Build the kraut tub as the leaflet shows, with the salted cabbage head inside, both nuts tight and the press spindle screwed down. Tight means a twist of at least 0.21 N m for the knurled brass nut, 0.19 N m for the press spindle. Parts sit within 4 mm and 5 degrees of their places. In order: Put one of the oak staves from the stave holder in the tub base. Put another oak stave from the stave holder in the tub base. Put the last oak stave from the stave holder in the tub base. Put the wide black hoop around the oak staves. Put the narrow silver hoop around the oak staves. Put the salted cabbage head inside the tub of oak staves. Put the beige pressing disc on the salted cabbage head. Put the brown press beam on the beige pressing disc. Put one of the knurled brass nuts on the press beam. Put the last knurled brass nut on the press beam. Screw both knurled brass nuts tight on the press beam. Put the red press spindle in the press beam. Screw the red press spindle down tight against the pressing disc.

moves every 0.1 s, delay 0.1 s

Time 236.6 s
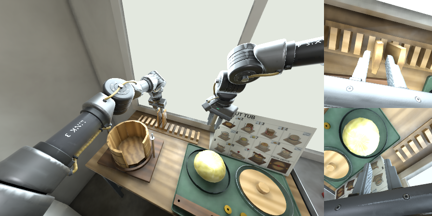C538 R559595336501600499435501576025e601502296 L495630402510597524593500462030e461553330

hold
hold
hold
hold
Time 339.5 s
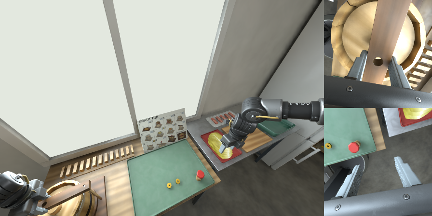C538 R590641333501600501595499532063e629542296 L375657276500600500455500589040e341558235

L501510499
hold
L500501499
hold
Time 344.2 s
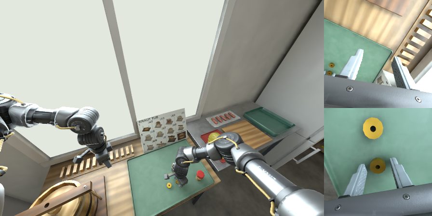C538 R527714317500600500451500587044e571601311 L428646319500600500443500582056e374553310

R500500500500500500471
R500499500 L501501500500500500490
R500494500 L505503500
R501486500 L511507499500499500500
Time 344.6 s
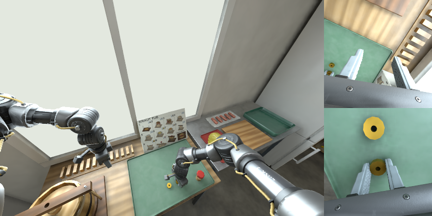C538 R527715316500600500451500587029e571602310 L428647319500600500443500582056e374553310

R509476502 L521515498
R520468504 L532524497500498500500
R531461507500499500500 L541530496500498500500
R540458509500498500500 L547533496501497500500
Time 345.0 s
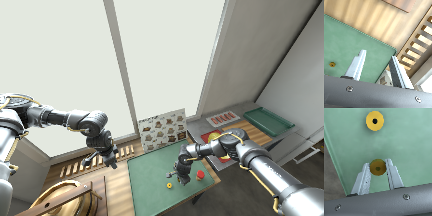C538 R532705317500600500451500587029e578595313 L437653318500600500441500581046e383558317

R545457509 L549535496501497500500e552528524
R546456509499498500500 L549536495
R545455509 L548536494500498500500
R543455509500498500500 L548535494500497499500
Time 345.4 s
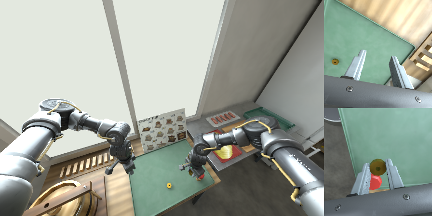C538 R549687321500600500449500586029e596578314 L457668316500600500438500579046e404571327

R543455509 L548535495501497499500
R543456509499499500500 L548535495501497500500
R544456509499498499500 L548535496e551529496
R545456509 L549535496500498500500e550526493
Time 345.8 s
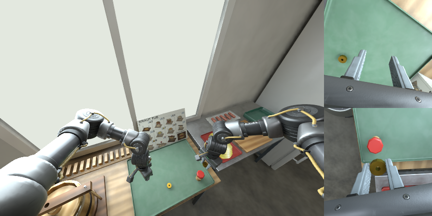C538 R568668325500600500447499585029e614562308 L477683314500600500435500576046e426586328

R542459508500499500500 L547534496500497499500
R537463507500499500500 L547534496501497499500
R527472505 L544532496501498500500
R517481504499499500500 L540529496501498500500
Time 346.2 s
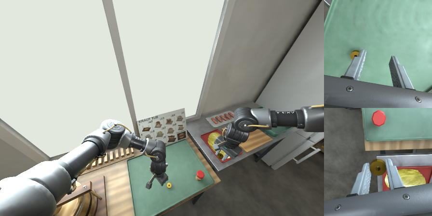C538 R585650329500600501445499584029e627548298 L498698313500600500432500573046e447598324

R509491502 L529522497
L518514499500499499500
L508507500
hold
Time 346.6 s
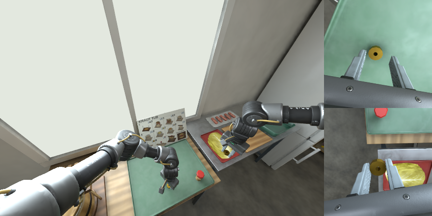C538 R590645330500600500444500583029e630545295 L511708311500600500430500572046e460605317

hold
hold
L500505500e503500499
L499510499
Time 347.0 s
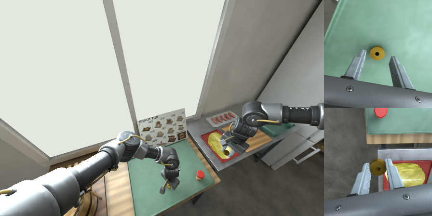C538 R590645330500600500444500583029e630545296 L512709311500600500430500572046e461605316

L499512498
L499511498500500500460
L499507498500500500460
L499502500500500500460
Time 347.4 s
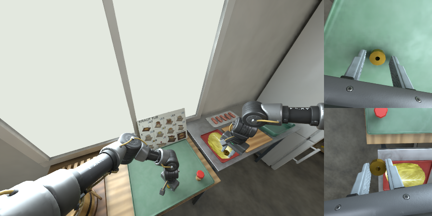C538 R590645330500600500444500583029e630545295 L512713311500600500430500572043e462607314

L500500500500500500471
R499500501 L500499500
R496500501500499500500 L500494500
R491500501500498500500 L498487501
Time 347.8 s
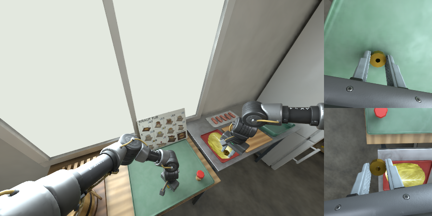C538 R590645330500600500444500583029e630545296 L512714311500600500430500572029e463608314

R483500501501497499500 L492479505500497500500
R476499502501495499500 L485474510500494500500
R467500503500493500500e477497518 L473473518500490500500e471481518
R460501504500492500500 L464472524500486500500e463479519
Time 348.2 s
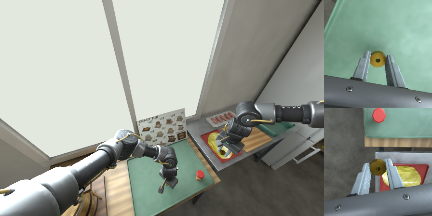C538 R584645330500600500440500580029e626545300 L509706313500600500427500569029e457604319

R456500505500492500500 L460471527500485500500e457479517
R455500505500491500500 L458470528499484500500e455478515
R455500504500491500500 L458469528499484500500
R455500504500491501500 L459468528500484500500
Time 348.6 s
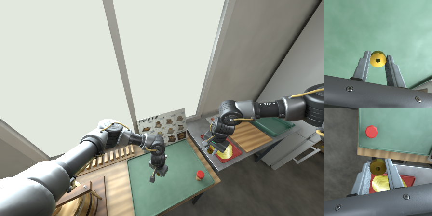C538 R566646332501600500431500572029e612544309 L493694323500600500414500551029e440594326

R456500504500491501500 L460468528500484501500
R456500504500491500500 L459469529500484501500
R455500504500491500500 L458469529500484500500e461474501
R455500505501491500500 L458470528500484500500e463474499
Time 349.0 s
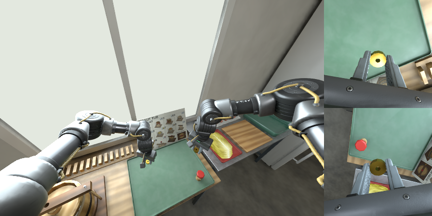C538 R547646334500600500422500562029e596545316 L475680336500600500404500530029e421584328

R455500505501491500500 L459470528500484500500e468475498
R455499504500491500500 L459469528500484500500
R455499504500491501500 L459468527500484500500
R456500504501491501500 L459469527500484500500
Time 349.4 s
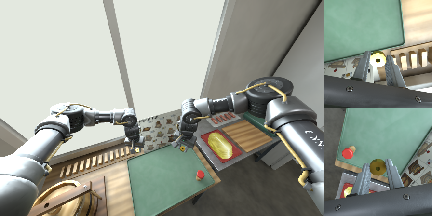C538 R528646336500600500414500551029e578546320 L457667348500600500400500506029e406573327

R457500503501491500500 L459468528500484501500e478474494
R459500503500491500500 L460469527500485501500e484469496
R465500503500492500500 L464472525500486500500e487472497
R472500503500494500500 L470477522500488500500e492474498
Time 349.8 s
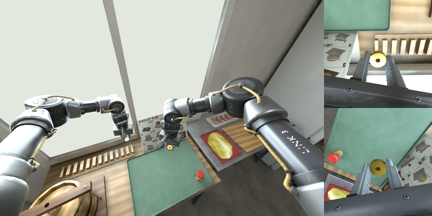C538 R509646338500600500408500540029e561547321 L440654360500600500401500483029e396563325

R481500502500496501500 L479483515500491500500
R489500501 L488488510500495501500
L495495504500498501500
L499498501
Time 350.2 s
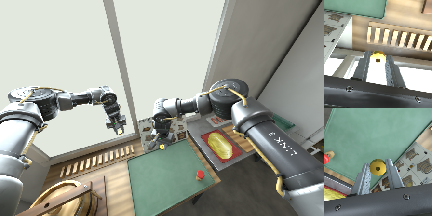C538 R500646339500600500406500534029e552548321 L430646367500600500405500470029e394555324

R500499500
hold
hold
B500500505
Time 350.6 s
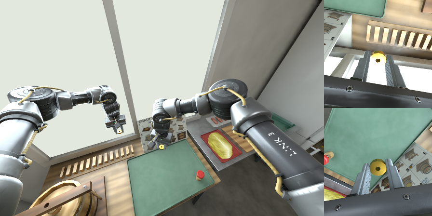C538 R500646339499600500406499534029e551548320 L429646367499600500405500469029e393555324

R501500500 B500500515
B500500527
R498500499500499499500 L498500499 B500500538
L497500499500499499500 B500500547
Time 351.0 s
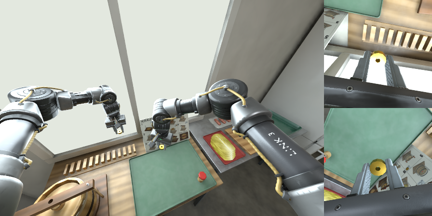C538 R500646339499600500406499534029e551548320 L429646367499600500405499469029e393555323

L497500499 B500500555
R499499500 L498499499 B500500563
B500500570
R500499499 L500499499 B500500575
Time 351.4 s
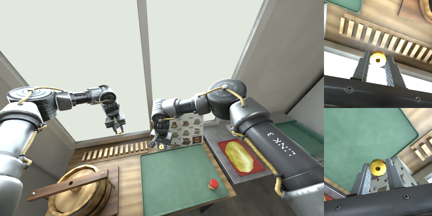C538 R500646339500600500406500533029e551548320 L429646367500600500405500468029e393555323

B500500578
B500500580
B500500580
B500500580
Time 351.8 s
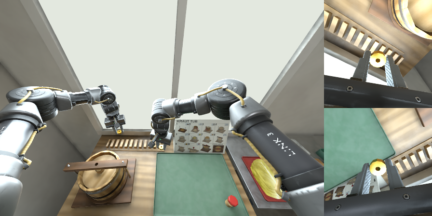C538 R499646339500600500406500533029e551548320 L429646367500600500405500468029e393555323

B500500576
B500500572
L501499499 B500500567
B500500560
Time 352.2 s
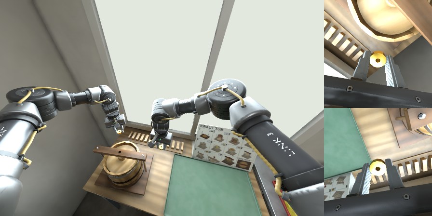C538 R500646339500600500406500533029e551548320 L429646367500600500405500468029e393555323

B500500552
B500500541
R502500500 L502499500 B500500532
R503500500 L503499500 B500500522
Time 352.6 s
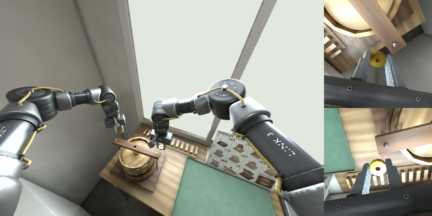C538 R500646339500600500406500533029e551548320 L429646367500600500405500468029e393555323

B500500511
L503499501
R502499500
L501500500
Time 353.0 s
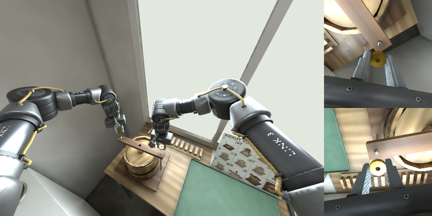C538 R500646339500600500406500533029e551548320 L429646367500600500405500468029e393555323

hold
hold
R499502499 L499503498500499500500
R499505498 L499506497
